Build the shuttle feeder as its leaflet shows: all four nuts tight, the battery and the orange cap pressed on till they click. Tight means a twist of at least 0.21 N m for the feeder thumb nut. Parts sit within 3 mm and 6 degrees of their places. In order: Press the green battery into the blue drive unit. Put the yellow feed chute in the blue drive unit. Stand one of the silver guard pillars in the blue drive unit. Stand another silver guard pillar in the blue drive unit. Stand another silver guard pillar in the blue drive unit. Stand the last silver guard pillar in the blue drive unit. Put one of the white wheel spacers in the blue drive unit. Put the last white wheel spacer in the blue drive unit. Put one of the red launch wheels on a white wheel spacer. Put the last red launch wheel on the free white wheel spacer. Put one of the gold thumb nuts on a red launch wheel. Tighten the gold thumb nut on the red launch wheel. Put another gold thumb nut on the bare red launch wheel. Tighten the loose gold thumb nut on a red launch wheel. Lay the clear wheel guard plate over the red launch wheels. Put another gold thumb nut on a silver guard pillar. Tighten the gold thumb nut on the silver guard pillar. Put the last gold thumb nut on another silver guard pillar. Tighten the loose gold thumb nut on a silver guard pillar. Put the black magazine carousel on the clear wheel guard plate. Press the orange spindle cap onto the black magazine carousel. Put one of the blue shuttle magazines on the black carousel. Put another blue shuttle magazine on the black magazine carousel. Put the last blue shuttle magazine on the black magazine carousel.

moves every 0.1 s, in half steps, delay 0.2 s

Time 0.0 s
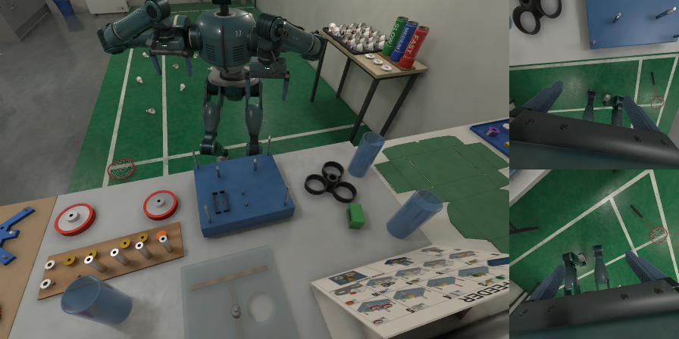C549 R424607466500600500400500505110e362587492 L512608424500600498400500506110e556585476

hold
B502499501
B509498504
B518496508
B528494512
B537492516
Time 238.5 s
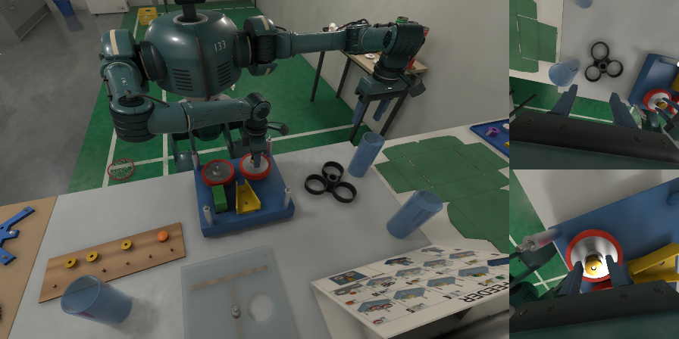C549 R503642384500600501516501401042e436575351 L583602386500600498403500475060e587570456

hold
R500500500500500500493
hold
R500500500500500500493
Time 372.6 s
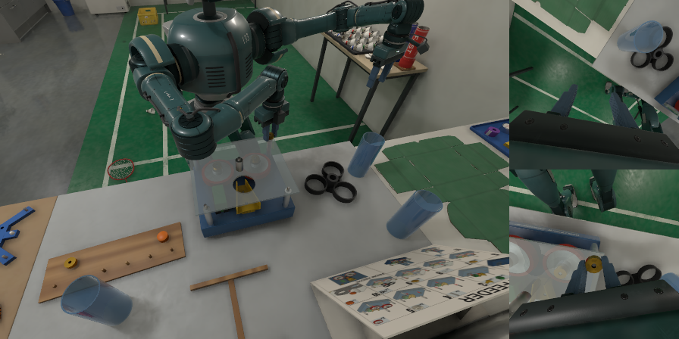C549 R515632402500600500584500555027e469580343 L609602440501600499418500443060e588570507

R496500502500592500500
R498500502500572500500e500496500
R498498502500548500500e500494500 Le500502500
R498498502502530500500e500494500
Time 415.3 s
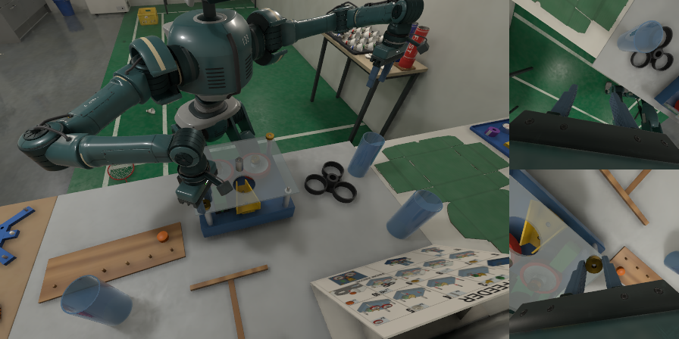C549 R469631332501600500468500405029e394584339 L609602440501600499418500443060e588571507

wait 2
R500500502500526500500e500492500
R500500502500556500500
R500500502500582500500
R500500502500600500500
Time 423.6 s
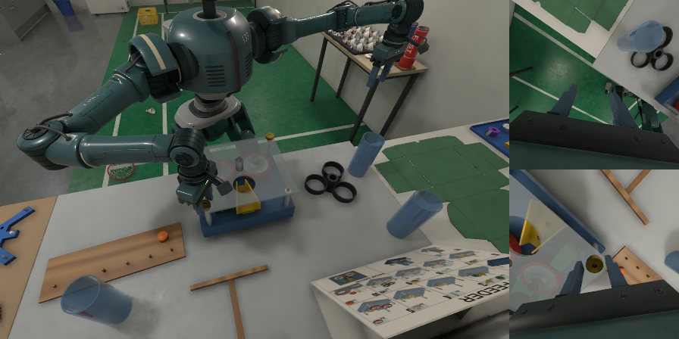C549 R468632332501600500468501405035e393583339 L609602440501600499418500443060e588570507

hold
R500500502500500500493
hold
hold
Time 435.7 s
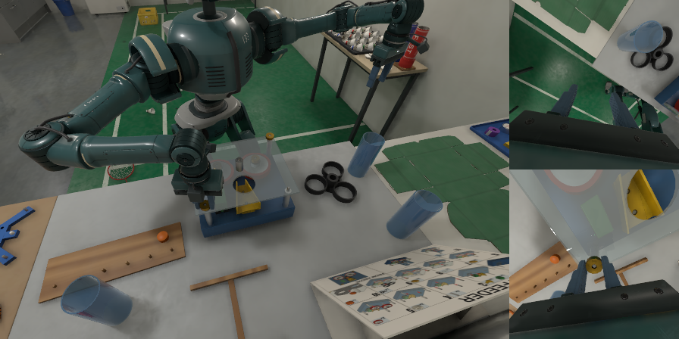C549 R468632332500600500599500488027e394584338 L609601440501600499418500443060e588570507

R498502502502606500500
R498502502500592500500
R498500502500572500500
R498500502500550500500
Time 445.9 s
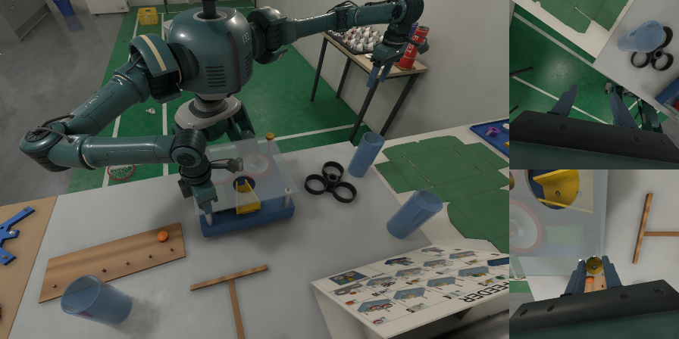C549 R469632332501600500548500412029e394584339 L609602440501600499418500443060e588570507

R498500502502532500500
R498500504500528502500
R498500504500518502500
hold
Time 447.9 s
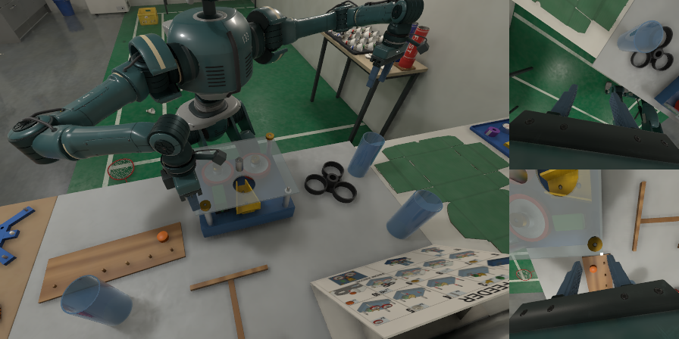C549 R462622331501600501542500409046e387581342 L609602440501600499418500443060e588570507

R444508490500464500500
R450514492500464500500
R454520494500462502500
R458526494500462502500
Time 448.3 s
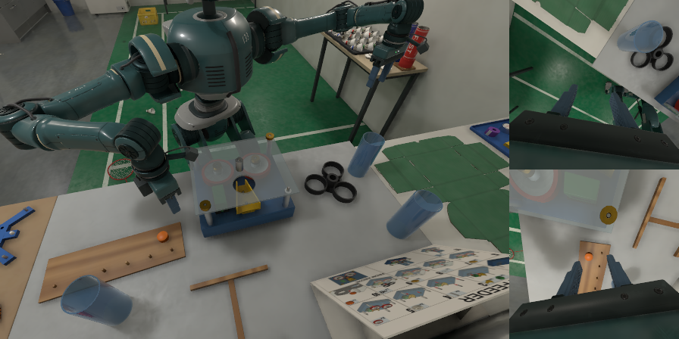C549 R447623328501600501567500426046e375578350 L609602440501600499418500443060e588570507

R462536495500464500500
R466544495500464500500
R472552497500464500500
R476556495498462500500e487502515
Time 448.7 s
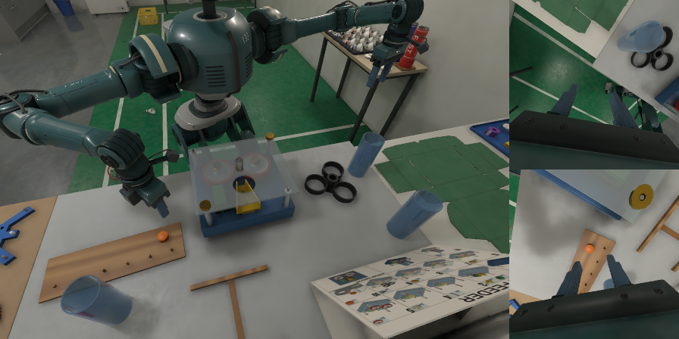C549 R438629327500600501585501447046e369576357 L609602440501600499418500443060e588570507

R478558497498462500500e490504512
R480556499500466500500
R488554498500478500500
R494556500
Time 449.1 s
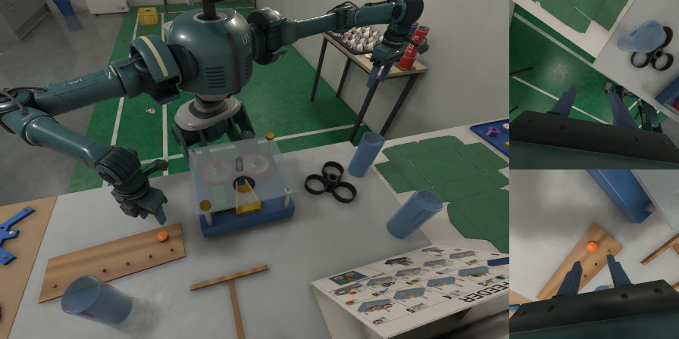C549 R433639326500600500595500468046e366576360 L609602440501600499418500443060e588571507

R498558500
R498556500
R500542500
R500526500
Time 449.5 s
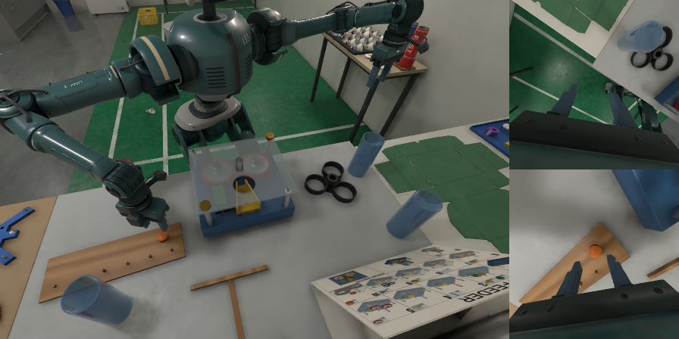C549 R430652326500600501598501481046e367577359 L609601440501600499418500443060e588571507

R500512500
hold
hold
hold
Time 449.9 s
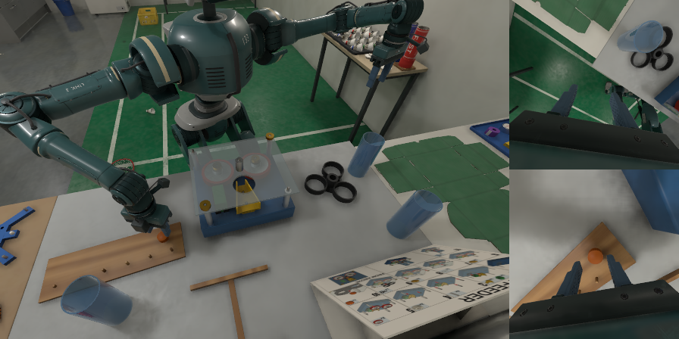C549 R430659326500600501598500481046e368578358 L609602440501600499418500443060e588571507

L487504484500500500503
L475508465500498500500
L460514444500496500495
L449518428500496500500
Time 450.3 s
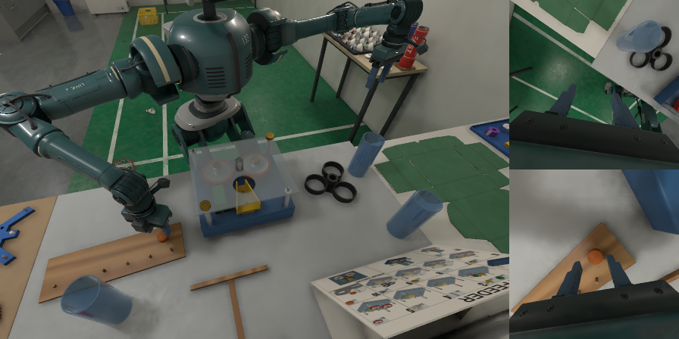C549 R430659326500600501598500481046e368578358 L607602438501600499418500443063e588571507

L445518420500496500500e514488439
L443516416500496500500e511486434
L441518420500496500500e509490430
L439520422500496500500e505496428
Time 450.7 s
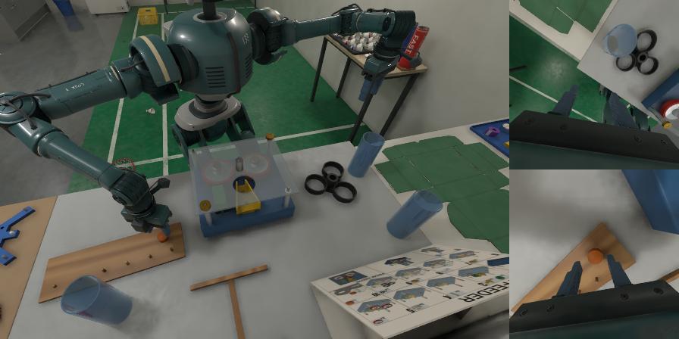C549 R430659326500600501598500481046e368578358 L599605425501600499420500440058e591570496

L443518424498494500500e501496428
L447518424e499500426
L453526428498496500500e495500428
L463540431
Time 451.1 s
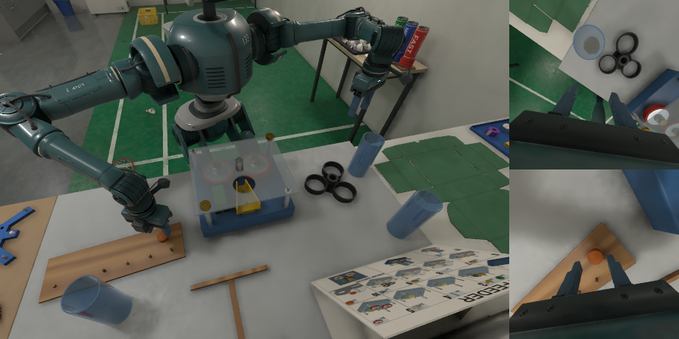C549 R430659326500600501598500481046e368578358 L585609406501600499422501437058e592568481

L471556435500498500500
L476568437
L482580445
L486582454
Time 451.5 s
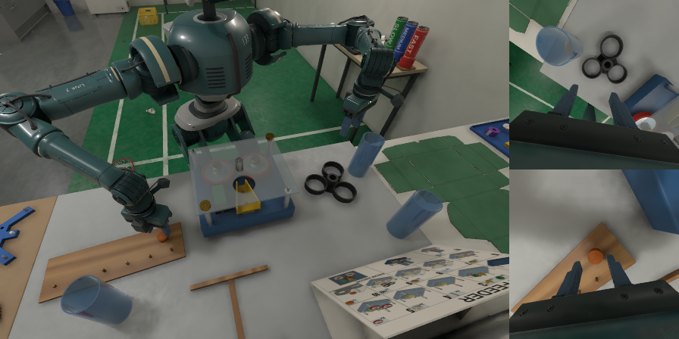C549 R430659326500600501598500481046e368579358 L577619392501600500423501436058e591570466

L491580464
L495574472498500500500
L497572480e493528482
L498568490e496524490
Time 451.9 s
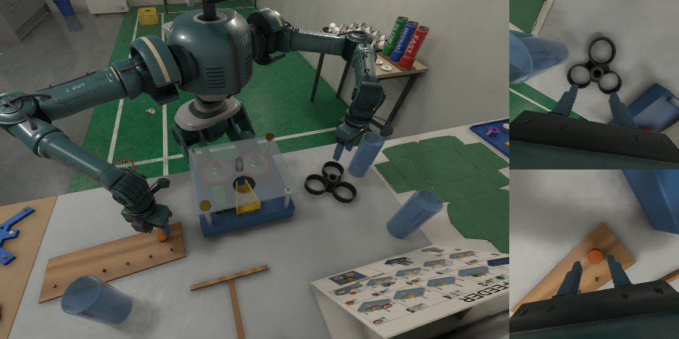C549 R430659326500600500598500481046e368578358 L575636383501600499423501436058e589577456

L496562496
L496556500
L498544500
L500530500
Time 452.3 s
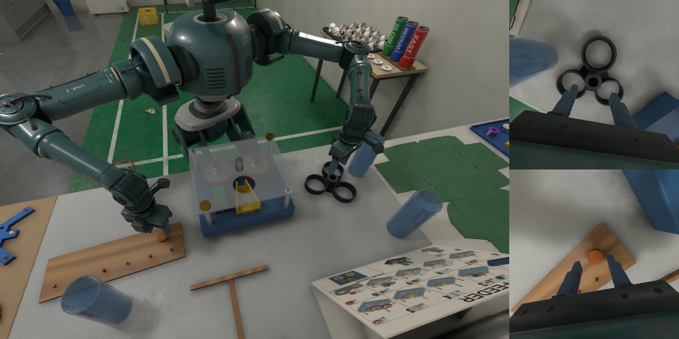C549 R430659326500600501598500481046e368579358 L574650381501600499423500436058e588583453

L500514500
L500504500
hold
hold
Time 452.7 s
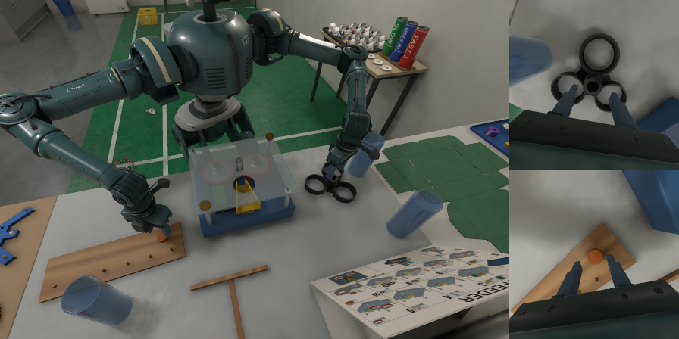C549 R430659326500600501598500481046e368579358 L574655381501600499423500436058e587587453

L502506500
L502514500
L502524500
L502530498
L502528498
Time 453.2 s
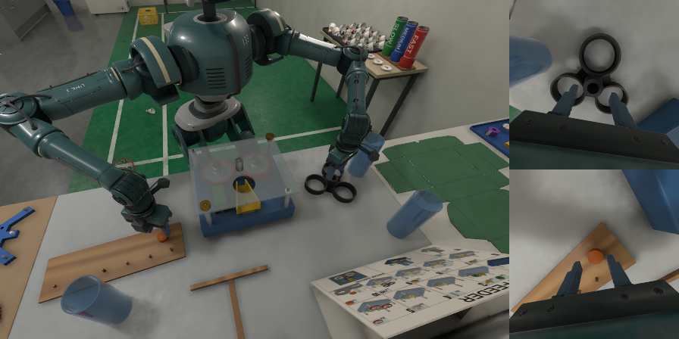C549 R430659326500600501598500481046e368579358 L574657381501600499423500436058e587587453

L502524500
L502522502
L500522500
L500516500
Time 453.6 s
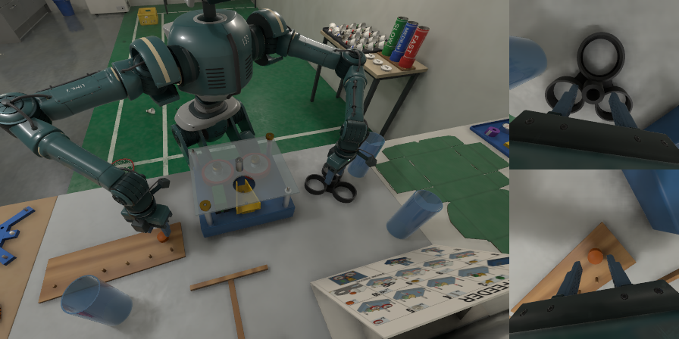C549 R430659326500600501598500481046e368579358 L575663381501600499423500436058e587590452

L500508500
hold
L500502500
hold
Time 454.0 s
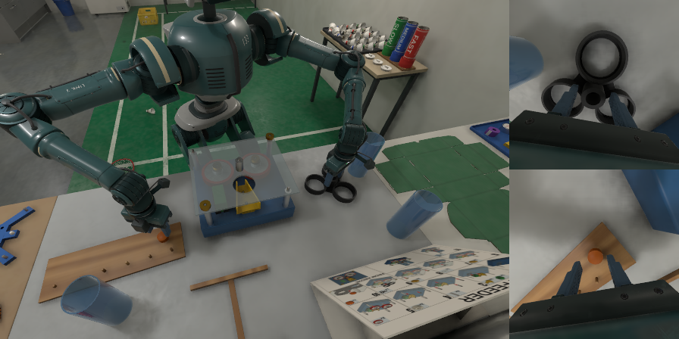C549 R430659326500600501598500481046e368579358 L575665381501600499423500436058e586592452

hold
L500500500500500500460
L500500500500500500460
L500500500500500500460
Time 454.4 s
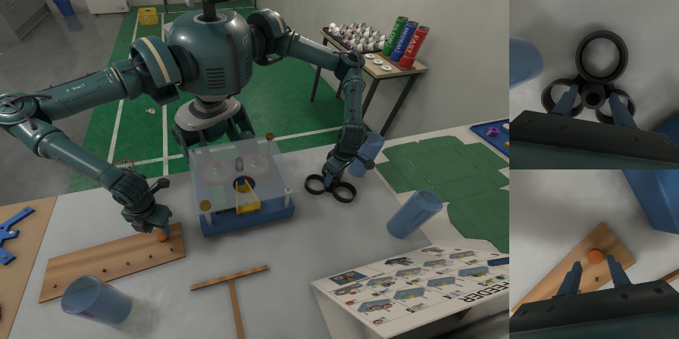C549 R430659326500600501598500481046e368579358 L575666381501600499423500436057e586592452

L500500500500500500460
L500500500500500500490
L500500500500500500490
L500500500500500500490
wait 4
L502492500
L502484500
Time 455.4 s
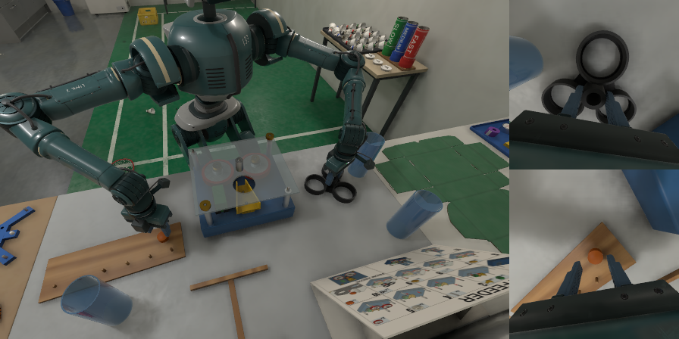C549 R430659326500600501598500481046e368579358 L575666381501600499423500436040e586592452

L500470500
L498458500
L494434498
L492418496e504458500
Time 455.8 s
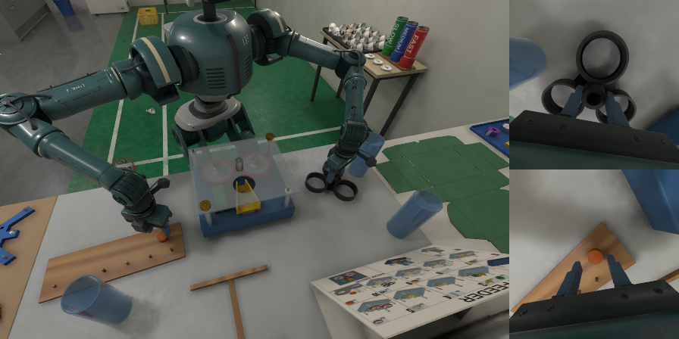C549 R430659326500600501598500481046e368579358 L575663381501600499423500436040e587591452

Re500500500 L490404496e504450498
L488400494e502450496
L482402495e500458494
Re500500500 L474402493e496456490
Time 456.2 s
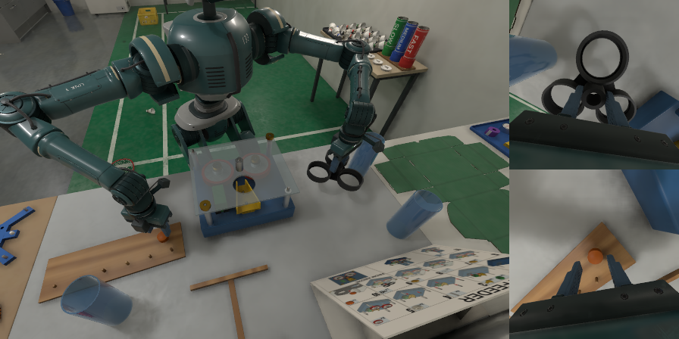C549 R430659326500600501598500481046e368578358 L573644380501600499423500436040e588583453

L458412494500506500500e491458482
L444422492500510500500e487464476
L432424491500512500500e483462471
L424430491502512500500e479464467
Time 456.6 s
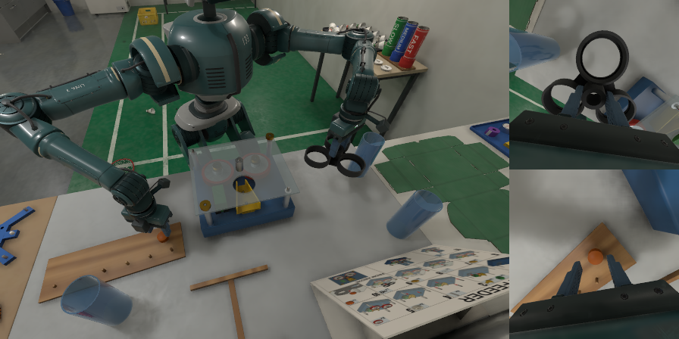C549 R430659326500600501598501481046e368579358 L568627379501600499422500437040e587574451

L420434493500514500500
L420444493500514502500
L416462489500514502500
L409478485500516500500
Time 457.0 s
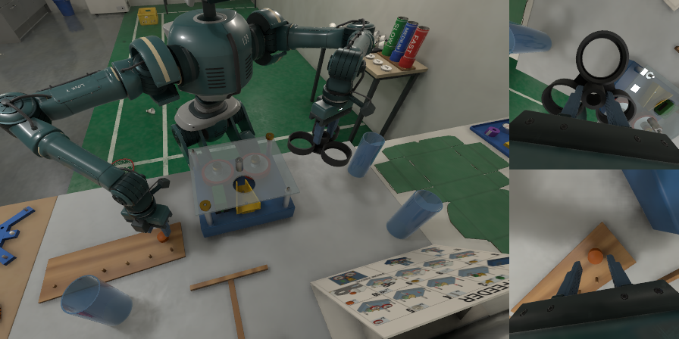C549 R430659326500600501598500481046e368579358 L550610377502600498416500445040e583566444

L403492486500516500500
L401498486500516500500e456488450
L399502482500516500500e450488448
L397502480500518500500
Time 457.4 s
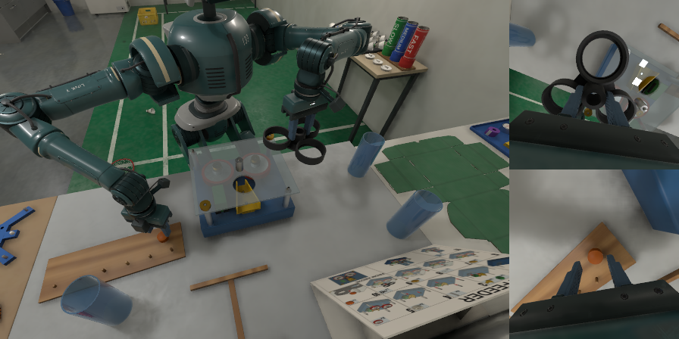C549 R430659326500600501598500481046e368579358 L534606374501600499411500454040e576563435

L397502478500518500500
L399502478498516500500
L401500482498516502500
L407502486500516502500
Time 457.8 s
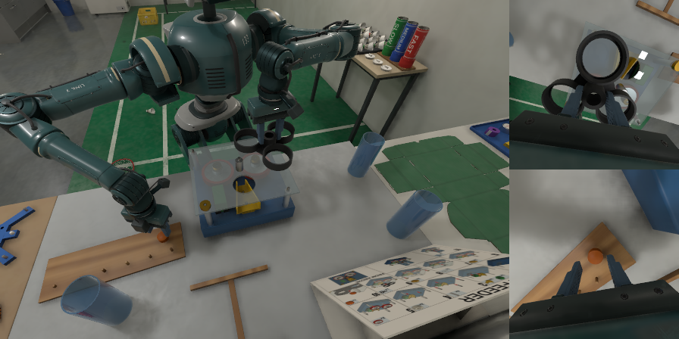C549 R430659326500600501598500481046e368579358 L510607370502600499406501467040e564561423

L430512489500510500500
L454522490
L478528493e484506491
L490526496
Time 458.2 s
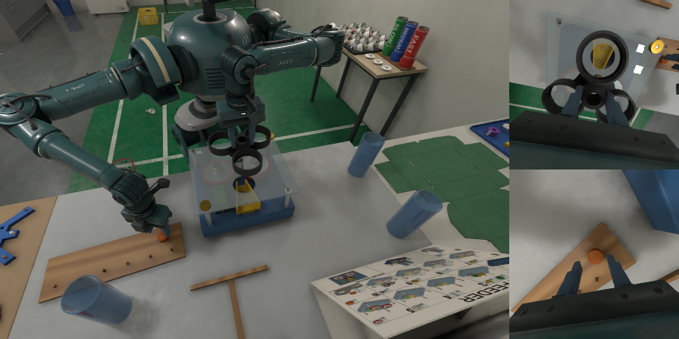C549 R430659326500600501598500481046e368579358 L492608367501600498403501475040e550561414

L498518500
L500512500
hold
hold
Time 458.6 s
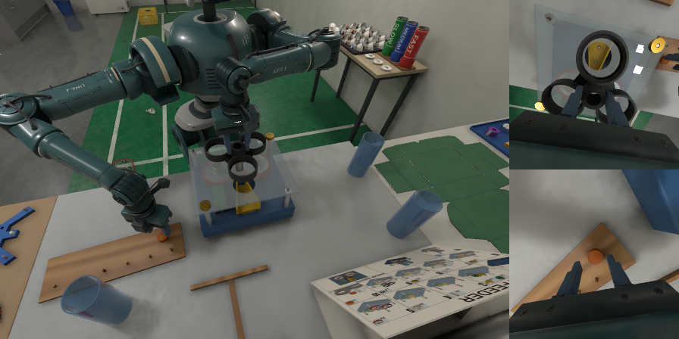C549 R430659326500600501598500481046e368579358 L490613366501600498403501475040e548563412

hold
L502502502
L502504504
L502508502
L502510502
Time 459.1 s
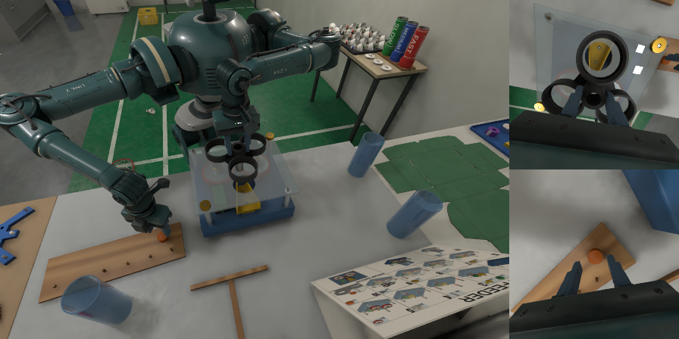C549 R430659326500600501598500481046e368579358 L491614366501600498403500475040e548563412

L502510502500502500500
L502510500
L502508500
L502506500
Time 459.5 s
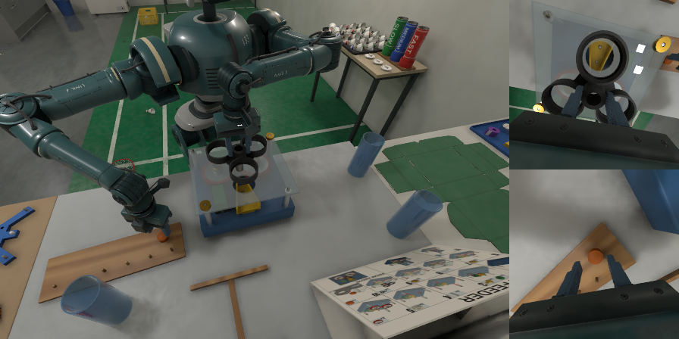C549 R430659326500600501598500481046e368579358 L491616366501600498403500476040e549564413

L500504502
L498504502
hold
hold
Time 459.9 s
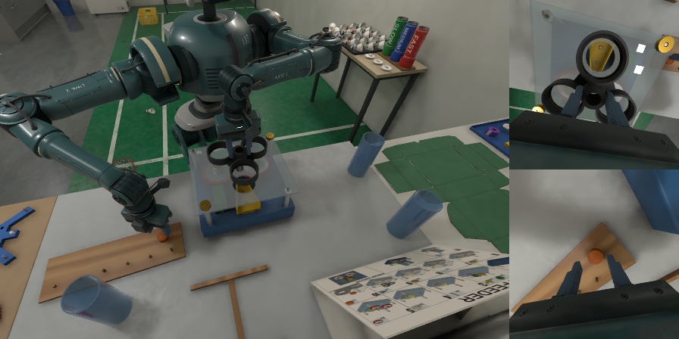C549 R430659326500600501598500481046e368579358 L491617366501600498403500476040e550565413

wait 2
L500502500
L500504500
L500504500
L500504500
L502504500
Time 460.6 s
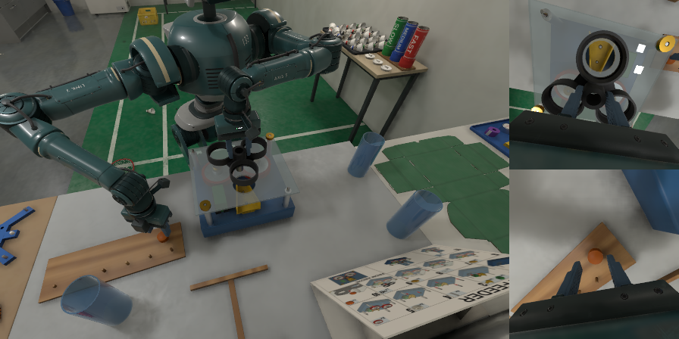C549 R430659326500600501598500481046e368579358 L491618367501600498403500476040e550566413

L502506500
L502504500
L502504500
hold
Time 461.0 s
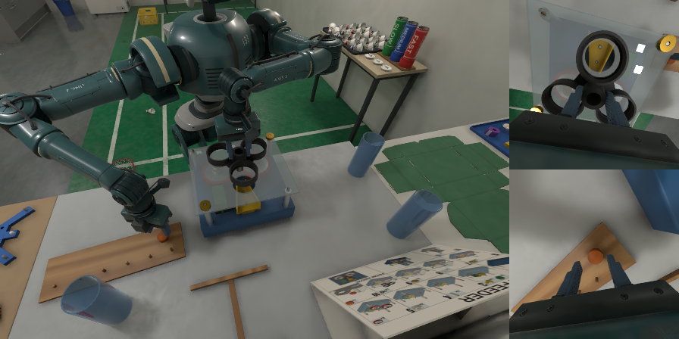C549 R430659326500600501598500481046e368579358 L491619366500600498403500476040e550566413

hold
hold
L502504500
L502508500
L502514500
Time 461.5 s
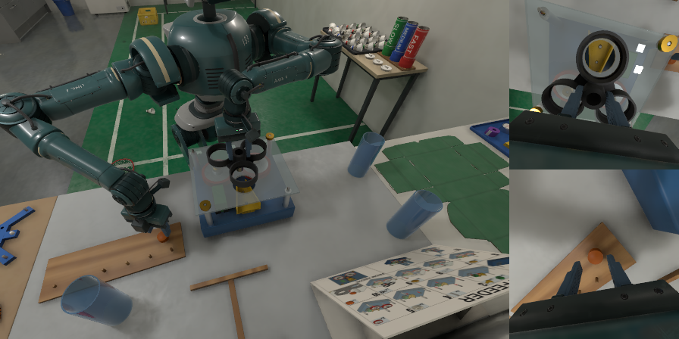C549 R430659326500600501598500481046e368579358 L491620366500600498403500476040e550567412

L502518500
L502520500
L502518500
L502518500
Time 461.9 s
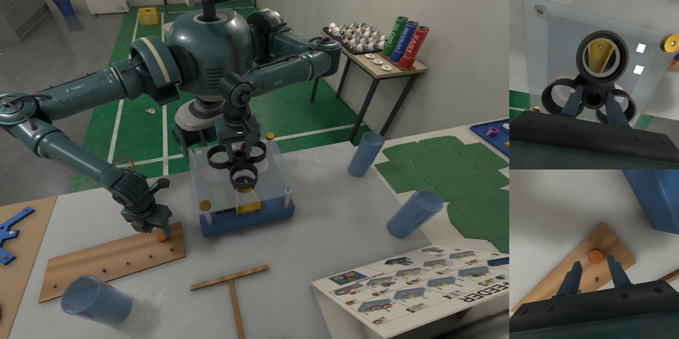C549 R430659326500600501598500481046e368579358 L491622366500600498403500476040e550568412

L502518500
L502514500
L502510500
L500510500
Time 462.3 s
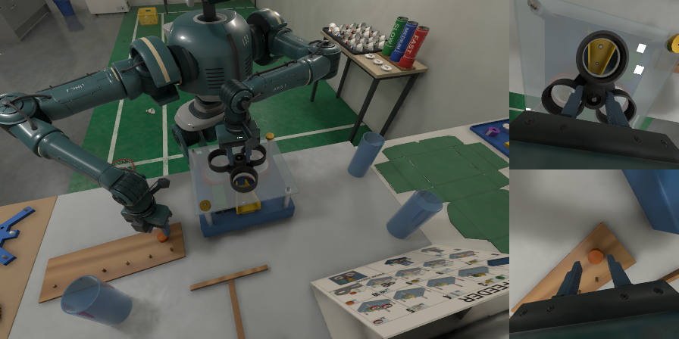C549 R430659326500600501598500481046e368579358 L491626366500600498403500476040e550570412

L500508502
L500506502
hold
hold
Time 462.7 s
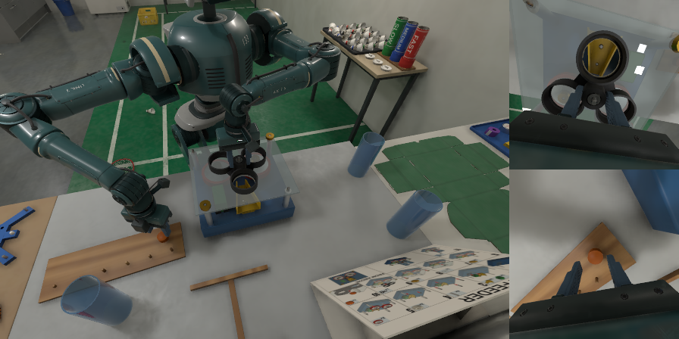C549 R430659326500600501598500481046e368579358 L491628366501600498403500476040e550571412

L500504500500500500522
hold
hold
hold
hold
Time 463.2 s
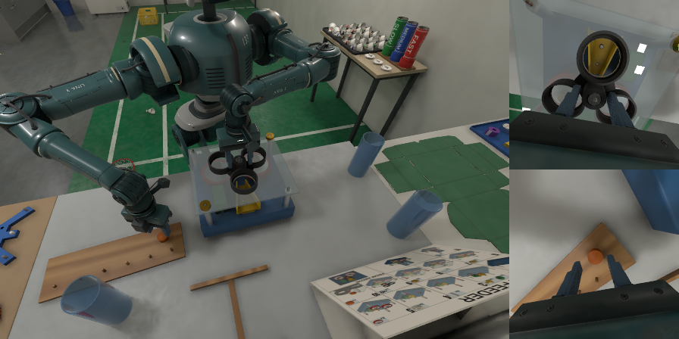C549 R430659326500600501598500481046e368579358 L491628367500600498403500476051e550571412

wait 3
L502498500
L504492500
L502476498
L500458498
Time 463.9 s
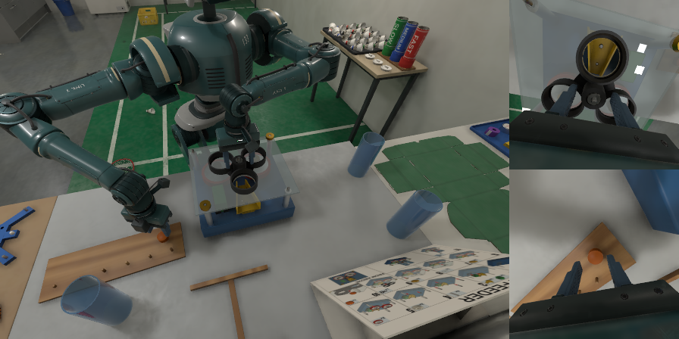C549 R430659326500600501598500481046e368579358 L491628367501600498403500476062e550571412

L512450502500502500500e506468508
L536452509500508500500
L567460515500514500500
L591472523500520500500
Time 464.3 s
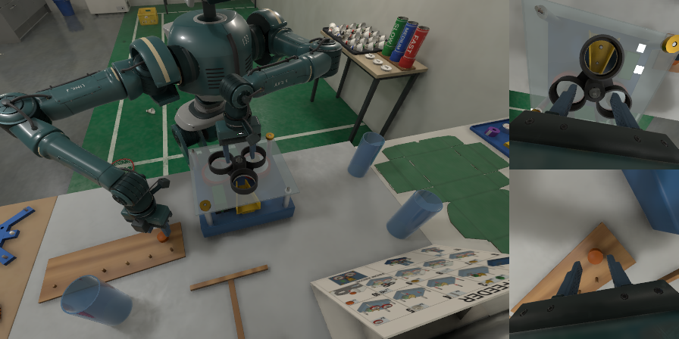C549 R430659326500600501598500481046e368579358 L492621366501600498403500476062e551567413

L601478526500522500500
L603480528502522500500
L603482528502522500500
L603488528502520500500e561500564
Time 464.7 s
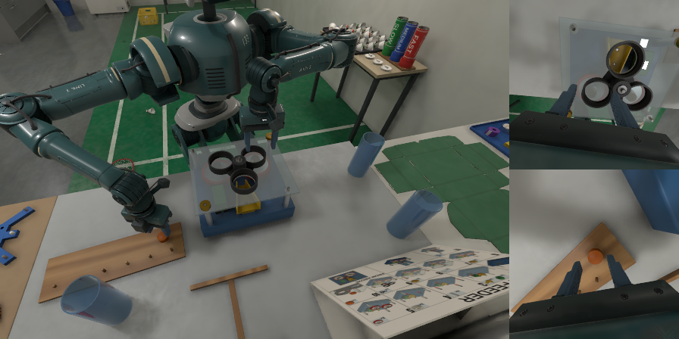C549 R430659326500600501598500481046e368579358 L509614371500600498401500489062e564565422

L603494528500520500500e555502564
L603500526500522498500e549506564
L603504526500522498500e542510562
L603502524500520500500
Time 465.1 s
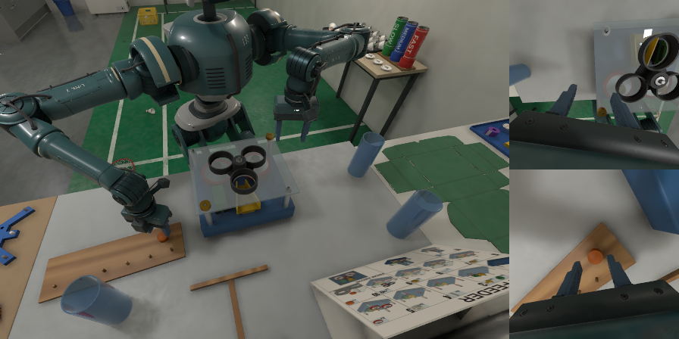C549 R430659326500600501598500481046e368579358 L531611377499600498400500504062e577566435

L603500524500520500500
L603502526502522500500
L599504528502522498500
L599502528500520498500
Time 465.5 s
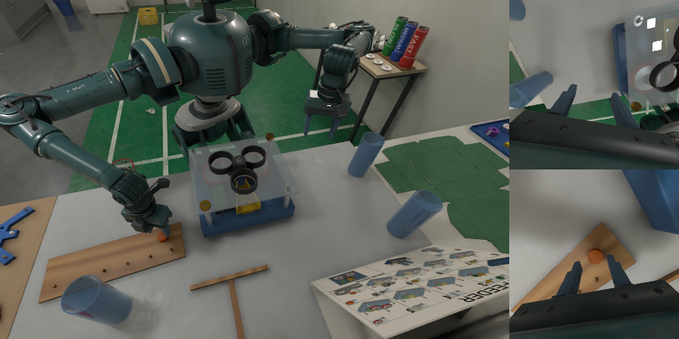C549 R430659326500600501598500481046e368579358 L553612382499600498402500520062e585568449

L599500530500520500500e518502553
L601500534500522500500e516500553
L603500532500522498500e512502546
L601504528500522498500e507506534
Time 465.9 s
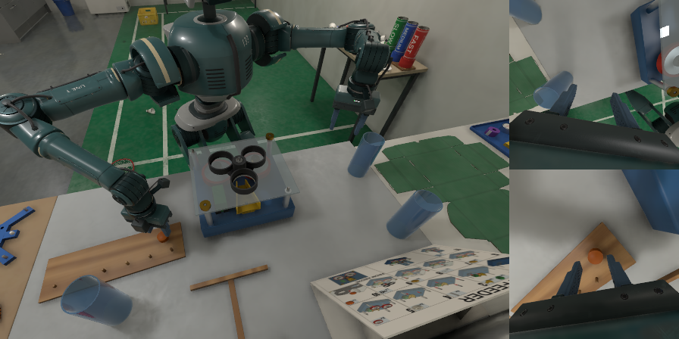C549 R430659326500600501598500481046e368579358 L574612388499600499406500535062e590570460

L593510522500518500500e505506524
L579520519500514500500
L561534516500508498500
L544544510
